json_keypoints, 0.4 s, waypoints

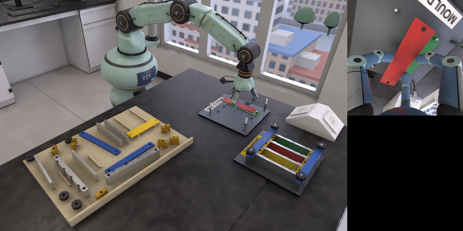R 677 35 62, -2 3 -100, -3 100 3, 47, tips 0 -34 136, 26 16 135, -26 16 135. Base. Camera 1137 -943 733, -54 61 -58, 75 66 0
{"arm": {"points": [680.3, 31.4, 182.2, 678.3, 1.6, 61.2, 676.5, 69.0, 63.4], "thumb": [0.0, -34.2, 136.2], "index": [25.7, 16.5, 135.5], "middle": [-25.5, 16.5, 134.8]}, "base": [0.0, 0.0, 0.000]}

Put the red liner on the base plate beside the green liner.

{"arm": {"points": [679.0, 30.3, 159.1, 677.7, 8.1, 38.3, 676.5, 60.9, 40.1], "thumb": [0.0, -29.7, 134.7], "index": [24.1, 13.7, 134.6], "middle": [-24.1, 13.7, 134.1]}, "base": [-0.3, -0.2, 0.000]}
